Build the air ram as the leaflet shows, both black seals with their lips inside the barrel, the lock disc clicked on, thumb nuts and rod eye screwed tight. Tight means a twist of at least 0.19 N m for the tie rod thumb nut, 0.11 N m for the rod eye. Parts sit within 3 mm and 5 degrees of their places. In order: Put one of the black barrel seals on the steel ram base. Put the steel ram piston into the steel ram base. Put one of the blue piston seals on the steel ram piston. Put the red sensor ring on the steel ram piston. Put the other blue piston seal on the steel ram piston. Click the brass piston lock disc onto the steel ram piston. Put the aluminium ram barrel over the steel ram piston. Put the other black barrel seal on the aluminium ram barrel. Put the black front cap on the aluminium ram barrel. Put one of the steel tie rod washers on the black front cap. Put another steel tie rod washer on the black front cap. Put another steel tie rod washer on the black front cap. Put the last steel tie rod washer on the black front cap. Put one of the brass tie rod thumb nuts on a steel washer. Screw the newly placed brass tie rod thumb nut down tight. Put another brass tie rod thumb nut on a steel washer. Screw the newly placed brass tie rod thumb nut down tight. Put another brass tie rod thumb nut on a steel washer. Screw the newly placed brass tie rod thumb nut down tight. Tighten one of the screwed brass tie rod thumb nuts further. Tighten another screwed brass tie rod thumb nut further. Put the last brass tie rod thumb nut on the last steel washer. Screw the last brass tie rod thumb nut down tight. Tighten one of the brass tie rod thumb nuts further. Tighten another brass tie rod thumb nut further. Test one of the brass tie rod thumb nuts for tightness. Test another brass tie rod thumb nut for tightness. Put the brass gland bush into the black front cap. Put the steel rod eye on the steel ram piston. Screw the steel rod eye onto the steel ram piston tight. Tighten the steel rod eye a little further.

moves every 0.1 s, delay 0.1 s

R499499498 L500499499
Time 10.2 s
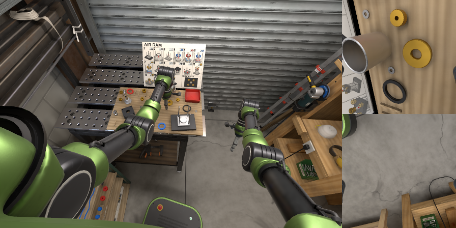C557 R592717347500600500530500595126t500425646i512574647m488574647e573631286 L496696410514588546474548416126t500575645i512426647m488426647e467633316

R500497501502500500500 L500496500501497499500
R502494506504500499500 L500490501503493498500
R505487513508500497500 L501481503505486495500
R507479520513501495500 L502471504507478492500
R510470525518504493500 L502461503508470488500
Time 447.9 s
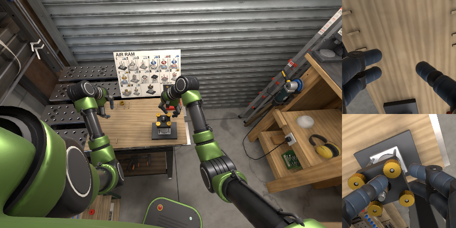C557 R500669360500600500595500470026t500478645i512520646m488521647e541641274 L416675375501600498528502596039t500529645i512472647m488472646e438652286

R557490458500517500500 L501530573502499501500
R560493455500519499500t500499500i500501500 L501533567
R562495453499520499500t500499500 L500535555502499501500
R562497453499521499500 L500535542
R560500455499520500500 L499530525
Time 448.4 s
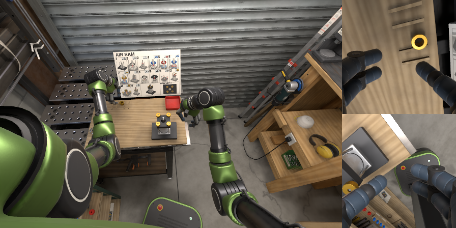C557 R521665344500600501586501449028t500477645i512522646m488522647e548650259 L416687402500600498527502596039t500529645i512472647m488472646e435644304

R557502457499518500500 L500523512
R550505462499514500500 L500514503
R541506469499511499500
R529508478500507499500
R519508486500505499500
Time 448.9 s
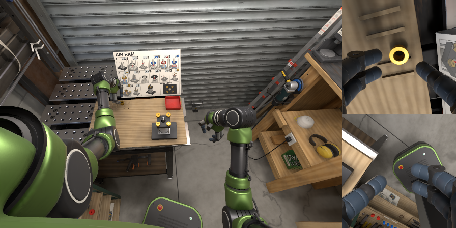C557 R544666328499600500571501429029t500476645i512522646m488522647e555656241 L415697409500600499527501596039t500529645i512472647m488472646e434640309

R510506492
hold
hold
hold
hold
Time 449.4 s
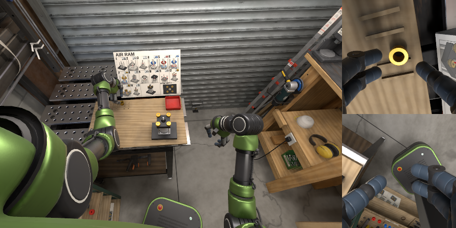C557 R549669324500600500568500426029t500476645i512522646m488522647e555657237 L415697409500600500527500596039t500529645i512472647m488472646e434640309

hold
L502498499
L502498498
hold
L501498498
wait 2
L502507499500499500500
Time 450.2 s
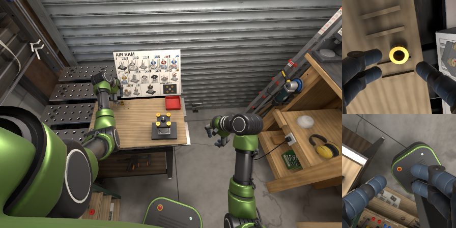C557 R549669324500600500568500426029t500476645i512522646m488522647e555657237 L416697409500600500527500596039t500529645i512472647m488472646e434640309

L503515500
L503520499
L502519500501500500500
L501516499
L501512498
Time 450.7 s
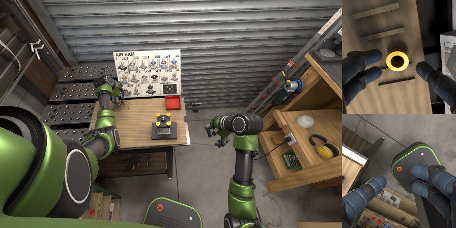C557 R549669324500600500568500426029t500476645i512522646m488522647e555657237 L416704410500600500526500597039t500529645i512472647m488472646e434640309

hold
hold
hold
hold
Lt500495500i500505500m500504500
hold
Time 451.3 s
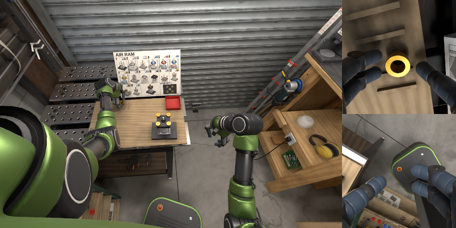C557 R549669324500600500568500426029t500476645i512522646m488522647e555657237 L416706409500600500526500597038t500528645i512473647m488473646e434640309

Lt500495500i500505500m500504500
Lt500495500i500505500m500504500
Lt500495500i500505500m500504500
Lt500495500i500505500m500504500
Lt500499500i500505500m500504500
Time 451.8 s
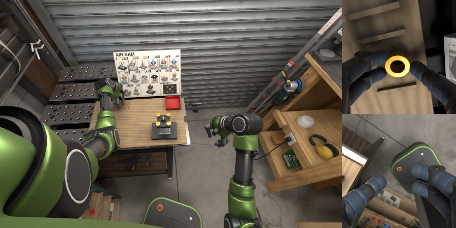C557 R549669324500600500568500426029t500476645i512522646m488522647e555657237 L416706409500600500526500597024t500521646i512480647m488479646e434640309

Lt500501500i500500499m500504501
Lt500498499i500502499m500499500
Lt500493498i500504499m500501499
L501497499t500490497i500506498m500504498
L501492499i500507498
L503482497500502500500m500506498
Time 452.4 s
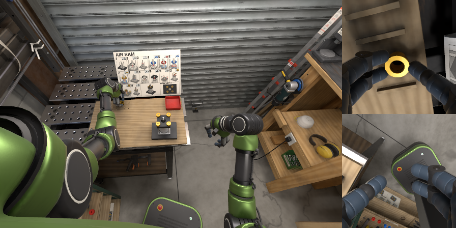C557 R549669324500600500568500426029t500476645i512522646m488522647e555657237 L416706409500600500526500597022t500519645i512480647m488480646e434640309

L507469494500505500500t500493498
L516459487500511500500
L528454479500516500500t500495498m500504499
L538456472500520500500t500494498m500505499
L543461468500522500500t500493498i500508498
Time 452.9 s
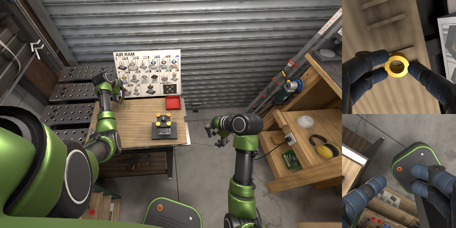C557 R549669324500600500568500426029t500476645i512522646m488522647e555657236 L421694406500600500536500593021t500519645i512480647m488480646e436643305

L544466467499523500500t500492497m500506498
L544471468499524500500
L543475469499524499500
L543478469499524499500
L543479469499523499500
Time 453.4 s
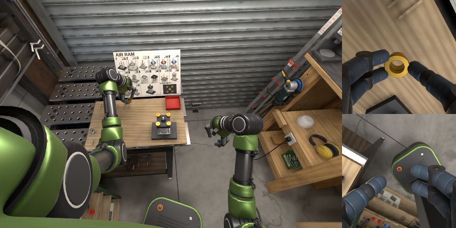C557 R549669324500600500568500426029t500476645i512522646m488522647e555657237 L439679393499600501565500576021t500519645i512481647m488481646e441648297

L543481468499523500500
L543482469499524500500
L544483468499524499500
L544483468499524499500
L545484467500523499500
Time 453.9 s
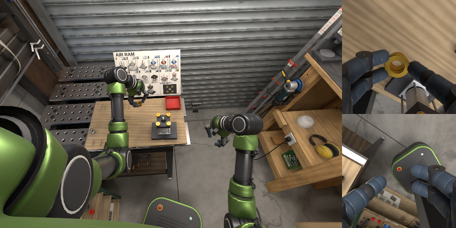C557 R549669324500600500568500426029t500476645i512522646m488522647e555657237 L457671380499600501587500549021t500519645i512480647m488481646e446651292

L548485465499523500500
L551486463499523500500
L551487462499522500500
L548491464500519499500
L539495471500514499500
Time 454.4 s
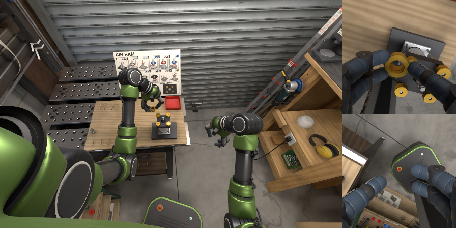C557 R549669324500600500568500426029t500476645i512522646m488522647e555657237 L477665366499600500598501517021t500519645i512480647m488481646e452652288

L528500479499510499500
L517502487t500494499
Lt500495499i500507498m500504499
L503500497i500506498
hold
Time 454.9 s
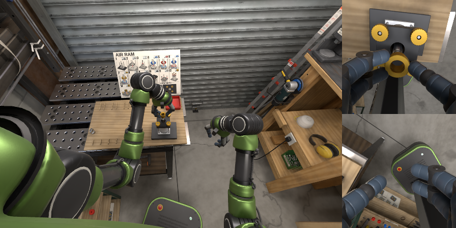C557 R549669324500600500568500426029t500476645i512522646m488522647e555657237 L489665357500600500600500503022t500519645i512481647m488481646e455653284

hold
hold
hold
L499500499
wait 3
L500506499502501501500
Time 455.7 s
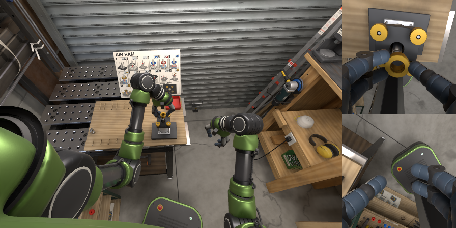C557 R549669324500600500568500426029t500476645i512522646m488522647e555657237 L489665357500600500600500503022t500519645i512481647m488481646e455653284

L499513498504501502500
L499516498
L499515497
L500513498
L500512499
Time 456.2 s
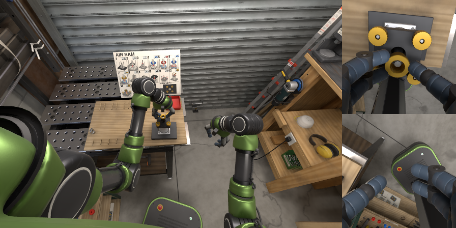C557 R549669324500600500568500426029t500476645i512522646m488522647e555657237 L488670357499600503600501502022t500519645i512481647m488481646e454654281

L500508499
hold
hold
hold
hold
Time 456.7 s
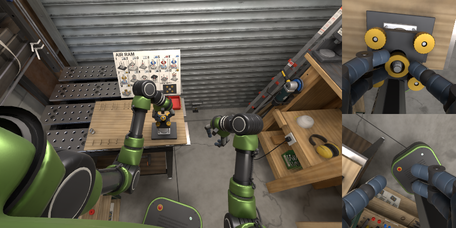C557 R549669324500600500568500426029t500476645i512522646m488522647e555657237 L489673357499600503600501502022t500519645i512481647m488481646e454655279

Lt500496499i500504499m500503499
Lt500499500i500501500m500501500
Lt500501500i500499500m500499500
Lt500502500i500498500m500498500
Lt500503500i500497500m500496500
Lt500504500i500496500m500496500
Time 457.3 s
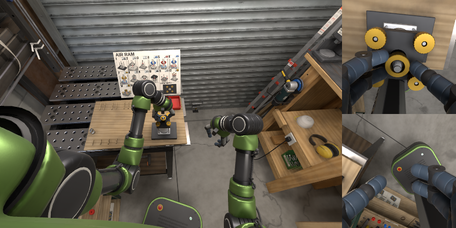C557 R549669324500600500568500426029t500476645i512522646m488522647e555657237 L489673357499600503600501502025t500521646i512479647m488479646e454655279

Lm500498500
Lm500499500
hold
L500499499
L500498499
L500497499
L500496499
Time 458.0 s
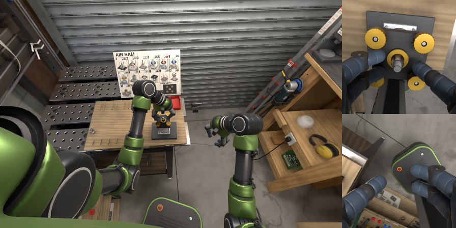C557 R549669324500600500568500426029t500476645i512522646m488522647e555657237 L489673357499600503600501502032t500525646i512475647m488476646e454655279

hold
hold
hold
L500497499m500499500
L500494499
L500489499
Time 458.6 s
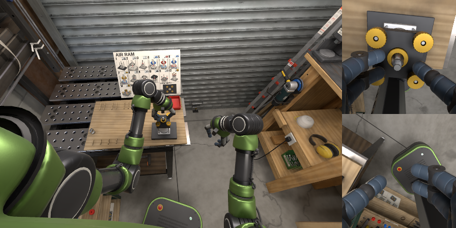C557 R549669324500600500568500426029t500476645i512522646m488522647e555657237 L489672357499600503600501502032t500525646i512475647m488476646e454655280

L500486498
L500485499
L500487499
L500491499
hold
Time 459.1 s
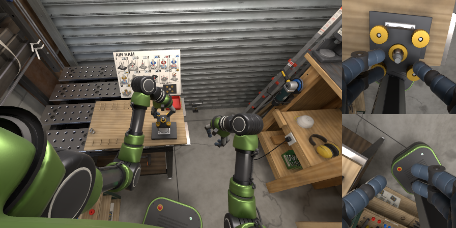C557 R549669324500600500568500426029t500476645i512522646m488522647e555657237 L489667357499600503600501502033t500525646i512475647m488475646e454654282

hold
hold
B500500501
B497504509
B491510523
L497499498 B484517539
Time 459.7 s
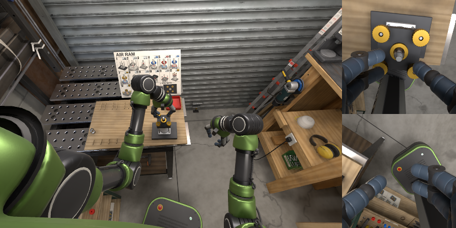C557 R548669324500600500568500426029t500476645i512522646m488522647e552657237 L488666357498600503600502502033t500525646i512475647m488475646e451654281

B478523552
B474527562
B472529568
B471530570
B473528567
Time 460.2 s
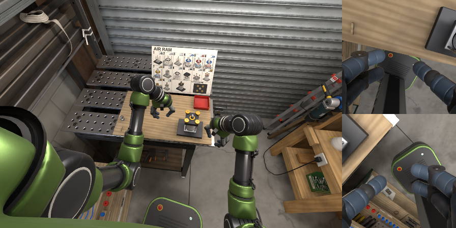C557 R548668324500600500568500426029t500476645i512522646m488522647e555657236 L488666356499600503600501502033t500525646i512475647m488475646e455654281

B476525560
B480520549
B486514534
B493507518
hold
